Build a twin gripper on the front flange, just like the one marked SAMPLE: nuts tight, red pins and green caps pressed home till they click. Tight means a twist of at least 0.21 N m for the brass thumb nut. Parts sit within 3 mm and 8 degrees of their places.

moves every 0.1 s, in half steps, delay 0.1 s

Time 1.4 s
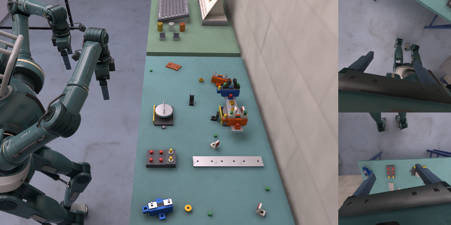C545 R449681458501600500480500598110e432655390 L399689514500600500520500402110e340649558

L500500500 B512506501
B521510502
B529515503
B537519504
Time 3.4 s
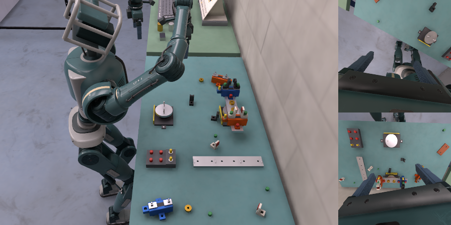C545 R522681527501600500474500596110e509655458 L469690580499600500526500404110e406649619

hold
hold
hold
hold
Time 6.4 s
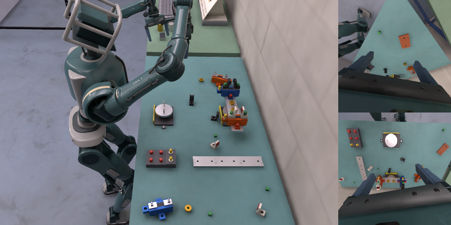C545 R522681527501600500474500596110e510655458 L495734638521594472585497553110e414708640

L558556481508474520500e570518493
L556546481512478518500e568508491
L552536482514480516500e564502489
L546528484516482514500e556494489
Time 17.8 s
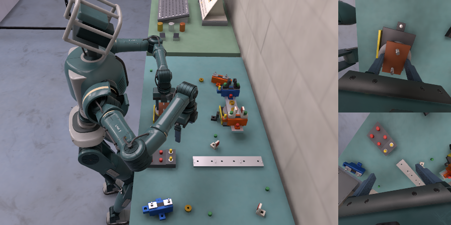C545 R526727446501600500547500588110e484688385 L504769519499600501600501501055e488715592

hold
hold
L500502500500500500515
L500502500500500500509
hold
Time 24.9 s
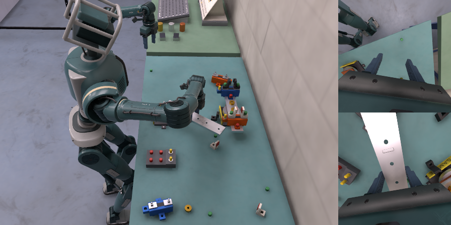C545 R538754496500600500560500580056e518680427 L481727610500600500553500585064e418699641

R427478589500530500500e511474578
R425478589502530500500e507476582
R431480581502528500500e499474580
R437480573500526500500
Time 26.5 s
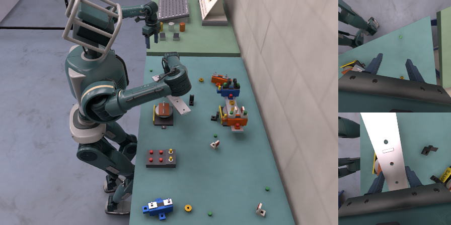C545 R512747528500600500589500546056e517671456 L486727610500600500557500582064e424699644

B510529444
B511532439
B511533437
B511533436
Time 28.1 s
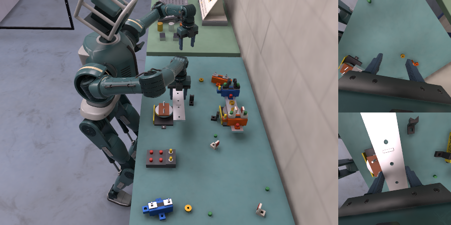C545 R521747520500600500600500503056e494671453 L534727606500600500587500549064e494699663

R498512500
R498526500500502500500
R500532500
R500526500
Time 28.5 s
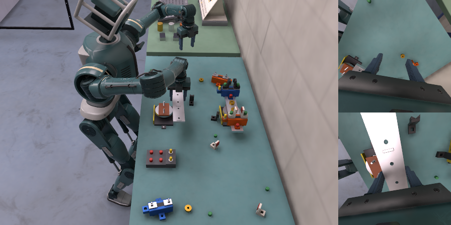C545 R521751520500600500600500502056e495673454 L534727606500600500587500549064e494699663

R500514500
hold
R500496500
hold
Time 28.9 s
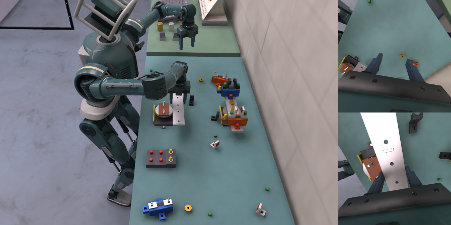C545 R521755520500600500600500502056e496675454 L534727606500600500587500549064e494699663

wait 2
R488496500
R476498500
R460500500
R446502498
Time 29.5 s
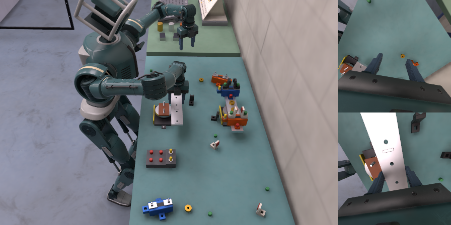C545 R519755520500600500600500502056e496674453 L534727606500600500587500549064e494699663

R440502497
R444502497
R460504498e494490498
R476506500500502500500e498494502
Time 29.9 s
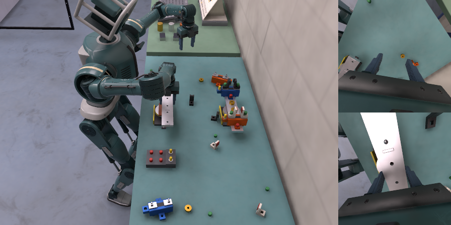C545 R506756519500600500600500502056e494672451 L534727606500600500587500549064e494699663

R490504502e500498502
hold
hold
hold
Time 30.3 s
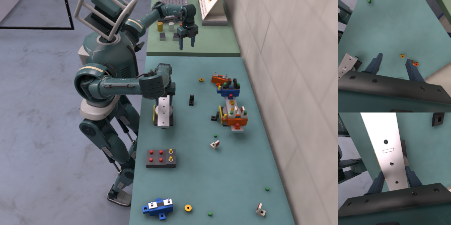C545 R503758519500600500600500501056e494672452 L534727606500600500587500549064e494699663

hold
R500498498500498500500
R500502498
R500504500
R500504500
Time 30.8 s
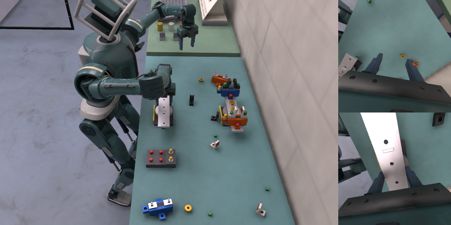C545 R503759519500600500600500502056e494672452 L534727606500600500587500549064e494699663

R500504500
hold
hold
hold
R500508500
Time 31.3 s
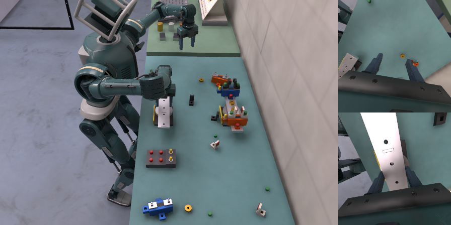C545 R503760519500600500600500502056e494673452 L534727606500600500587500549064e494699663

R500518500
R498522500
R498520500
R498512500
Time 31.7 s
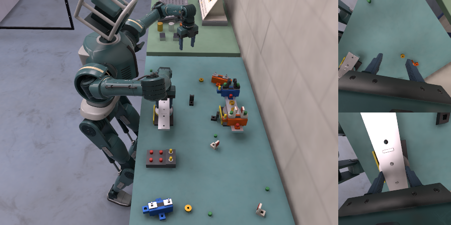C545 R504764519500600500600500502056e496675452 L534727606500600500587500549064e494699663

hold
hold
R500502500500500500514
R500502500500500500508
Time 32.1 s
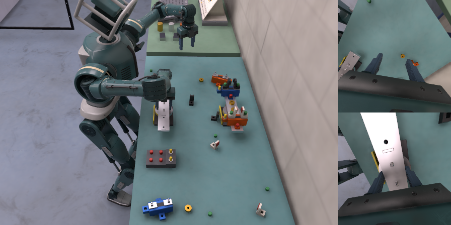C545 R503765519500600500600500502056e496676453 L534727606500600500587500549064e494699663

hold
hold
hold
hold
R500484500
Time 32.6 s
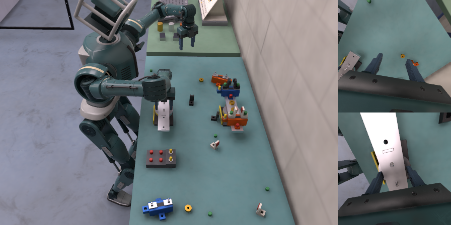C545 R503765519500600500600500502064e496676453 L534727606500600500587500549064e494699663

R502464496
R506446476500498500500
R510442448
R517462416500496500500e443484423
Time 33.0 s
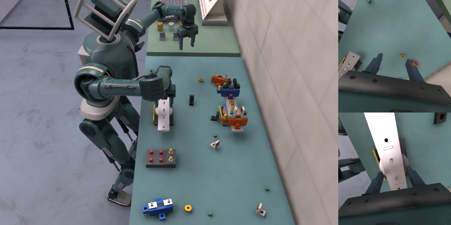C545 R504758517500600500600500502064e493673449 L534727606500600500587500549064e494699663

R523490390500492500500e435504413
R525504378500492500500e429520411
R525506376500494500500e427524421
R525506378498494500500e429524433
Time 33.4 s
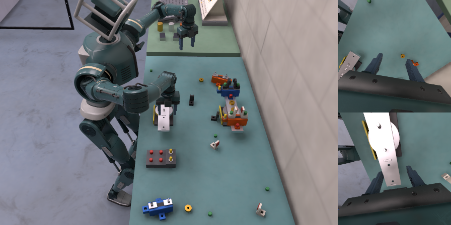C545 R509754495501600501600499507064e479673431 L534727606500600500587500549064e494699663

R525508378498494500500e431526443
R525508378498492500500e434526453
R527506378498492500500e442524463
R525506380498494500500e450522472
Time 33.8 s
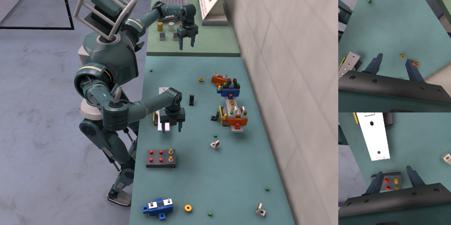C545 R514755468501600501599499512064e463679417 L534727606500600500587500549064e494699663

R525506380498494500500e458524478
R525506378498494500500e466536480
R527506380498494500500
R525506378498492500500
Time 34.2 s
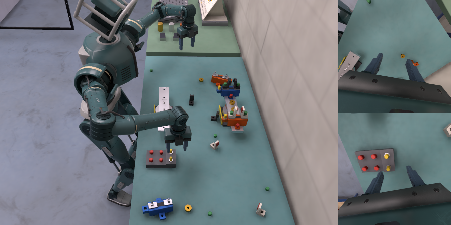C545 R520756441500600500599500517064e453685411 L534727606500600500587500549064e494699663

R525506378498492500500
R527506378498494500500
R527506378498494498500
R527506382498492498500e534504510
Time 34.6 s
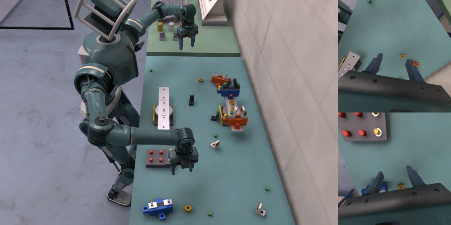C545 R526758414500600500598500522064e452689410 L534727606500600500587500549064e494699663

R527512388498492500500
R523530410498494500500
R517552442498496498500
R510554472498498498500
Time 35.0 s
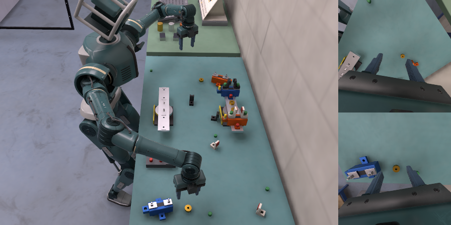C545 R530762390499600500596500527064e461693413 L534727606500600500587500549064e494699663

R506542494
R504522502
hold
hold
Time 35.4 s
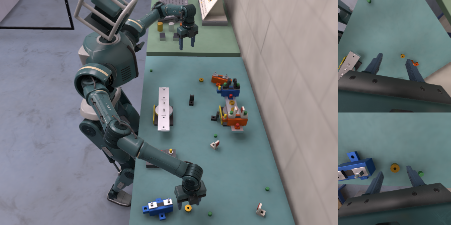C545 R532771387500600500596500528064e464698415 L534727606500600500587500549064e494699663

hold
R502510500500500500484
R502522498
R500530498
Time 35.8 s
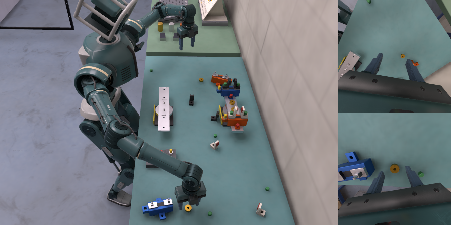C545 R532773386500600500596500528050e465699415 L534727606500600500587500549064e494699663

R500530500
R502524500
R500520500
hold
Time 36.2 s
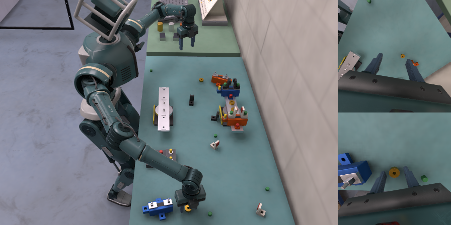C545 R532778386500600500596500528048e466701415 L534727606500600500587500549064e494699663

R500504500
hold
hold
R500500500500500500460
R500500500500500500460
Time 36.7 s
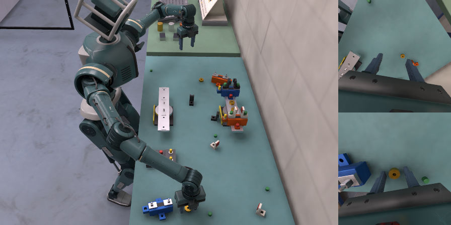C545 R532779386500600500596500528047e466702416 L534727606500600500587500549064e494699663

R500500500500500500460
R500500500500500500467
hold
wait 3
R500484502
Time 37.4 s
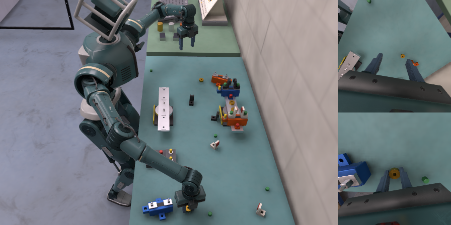C545 R532779386500600500596500528027e467702416 L534727606500600500587500549064e494699663

R498466508500496500500
R492450530500480500500
R487442558500462500500
R481454588500450500500
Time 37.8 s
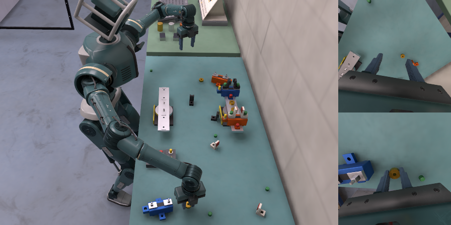C545 R531771391501600499593500538027e460696413 L534727606500600500587500549064e494699663

R477470608502444502500e458470488
R475478614502442502500
R475478616502442502500
R475478618502442500500
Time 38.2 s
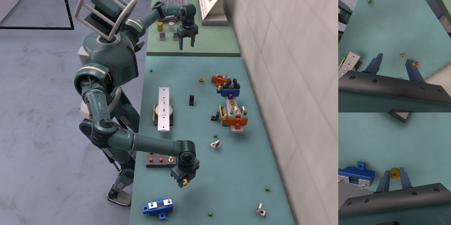C545 R527764411501600499573500569027e453691411 L534727606500600500587500549064e494699663

R475476618502440500500
R475478616502440502500
R475478616502442502500e518482508
R475478616502442502500e528478512
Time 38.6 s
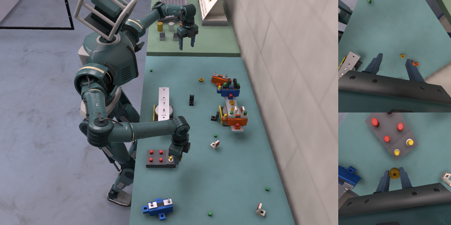C545 R520759440501600499530500595027e453688411 L534727606500600500587500549064e494699663

R475478620502440502500e540478518
R475478618502442500500e544476522
R475478618502442500500
R475476618502440500500
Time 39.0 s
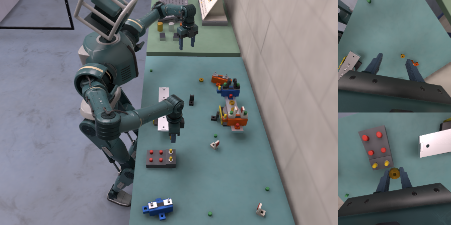C545 R515754463501600500491500600027e459684414 L534727606500600500587500549064e494699663

R475478616500440502500
R475478616500442502500
R477478614502444500500e569476563
R475482612502444500500e565474567
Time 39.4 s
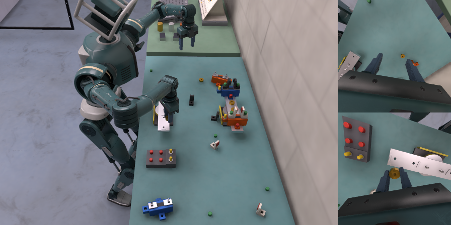C545 R508749491500600499443501582027e478678428 L534727606500600500587500549064e494699663

R477492606502446500500e563482573
R483518578502460500500
R492542544502476500500
R498546516502488500500
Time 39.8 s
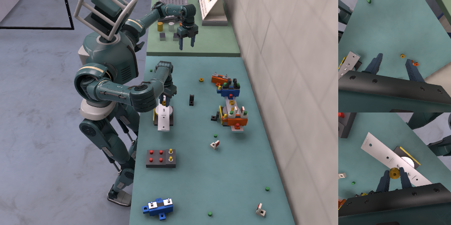C545 R504749510500600499419501559027e488676439 L534727606500600500587500549064e494699663

R500534504
R500518500
hold
hold
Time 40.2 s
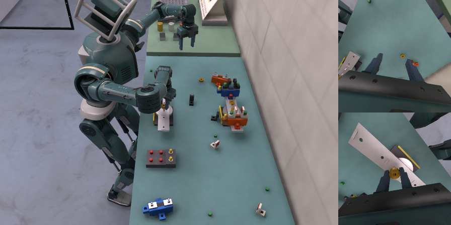C545 R503756512500600500416500554027e491680441 L534727606500600500587500549064e494699663

R500500498
R500502498
R500508500
R500512500
R502512500
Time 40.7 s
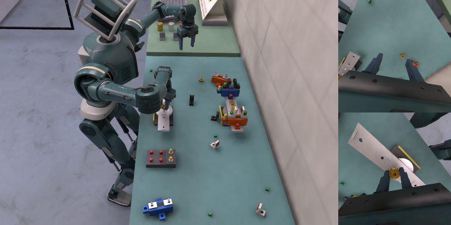C545 R503757512500600500416500555027e491681441 L534727606500600500587500549064e494699663

R502510500
R502510500
R500510500
R500510500
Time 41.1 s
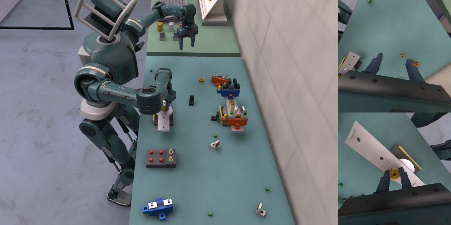C545 R504760512500600500416500555027e492682442 L534727606500600500587500549064e494699663

R500510500
hold
hold
R500506500500550500500e502496506
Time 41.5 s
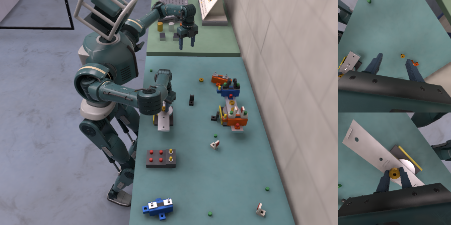C545 R504761512500600500416500555027e492683442 L534727606500600500587500549064e494699663

R500506500500600500500
R500506500500616500500
R500504500500620502500e500492504
R500504500500618502500
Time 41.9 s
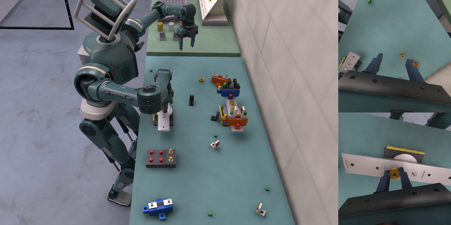C545 R504761512501600500471500596027e492682442 L534727606500600500587500549064e494699663

R500504500500620500500
R500504500500620500500e500490504
R500504500500620500500
R500504500500618500500
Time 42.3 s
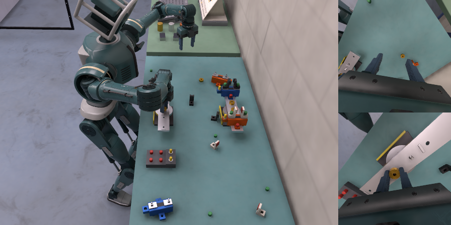C545 R504761512501600500557500582027e492679443 L534727606500600500587500549064e494699663

R502504500500620500500e500490506
R502504500500618500500
R502504500500618500500e500488508
R502504500500618500500
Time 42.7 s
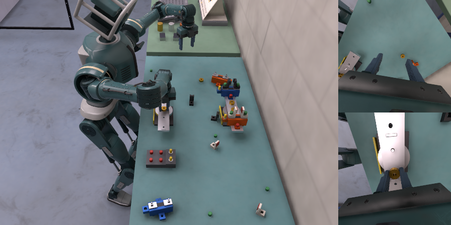C545 R504761512501600500600499506026e492677444 L534727606500600500587500549064e494699663

R502504500500618500500
R502502500500620500500e498484510
R502502500500618500500
R502502500498618500500
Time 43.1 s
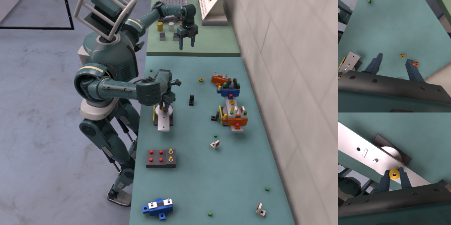C545 R504761512500600500567500426025e491674445 L534727606500600500587500549064e494699663

R502502500498620500500
R502502500498618500500e500482512
R502502500500618500500
R502500500500618500500e496478512
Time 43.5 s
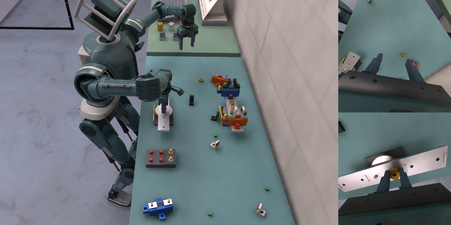C545 R504761512500600500483500401025e491671447 L534727606500600500587500549064e494699663

R502500500500618500500
R502500500498618500500
R502500500498608500500
R502500500500568500500
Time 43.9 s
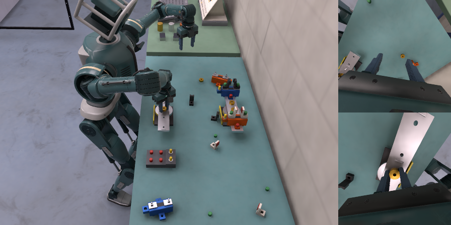C545 R504761512501600500413500451025e491667450 L534727606500600500587500549064e494699663

hold
hold
hold
R502500500500500500515
R502500500500500500511
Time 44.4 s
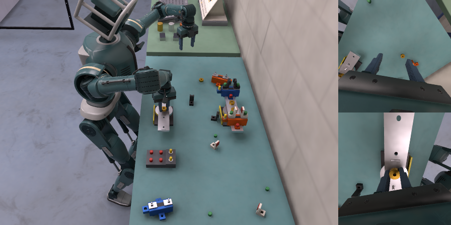C545 R504761512500600500405500469025e490666451 L534727606500600500587500549064e494699663

hold
hold
hold
hold
R500500500500450500500e500502494
